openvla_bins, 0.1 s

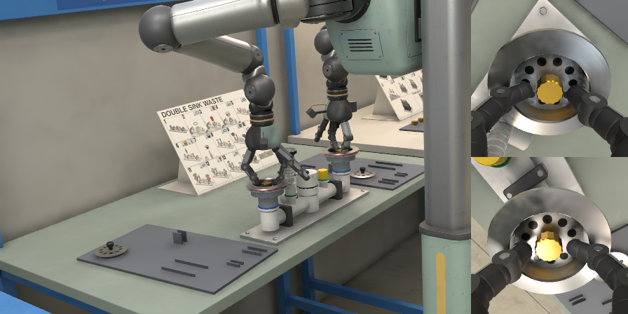R 306 -26 1954, 9 96 25, -35 -21 91, 30, tips 0 -25 145, 23 102 129, 0 23 146, -23 102 130. L 79 59 1701, 8 96 25, -99 6 11, 30, tips 0 25 144, 23 -102 130, 0 -23 147, -23 -100 132. Base. Camera 641, -9 -96 -25

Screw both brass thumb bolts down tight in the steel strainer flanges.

128 128 128 128 128 128 55 128 130 128 128 128 128 128 125 128 128 129 127 128 129 128 128 128 128 53 128 125 129 128 127 127 128 132 128 128 128 128 128 128 128
